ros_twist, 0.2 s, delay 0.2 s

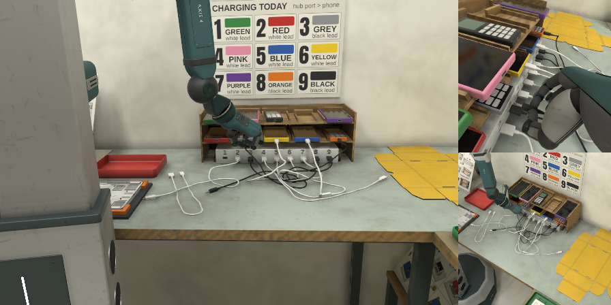R 272 -457 880, 51 -4 -86, -29 -95 -13, 0, tips 18 36 107, 20 55 109, 7 46 62. Base. Camera -742 -263 1178, 95 -14 -29, -15 -99 -3

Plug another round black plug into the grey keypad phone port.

twist: {linear: {x: 0.000, y: 0.000, z: 0.000}, angular: {x: 0.00, y: 0.00, z: 0.00}}
gripper: {position: 0.000}
thumb: {thumb_x: 0.003, thumb_y: -0.015, thumb_z: 0.010}
index: {index_x: 0.000, index_y: 0.016, index_z: 0.010}
middle: {middle_x: 0.000, middle_y: 0.000, middle_z: 0.000}
cmd_vel: {linear: {x: 0.000, y: 0.000}, angular: {z: 0.00}}
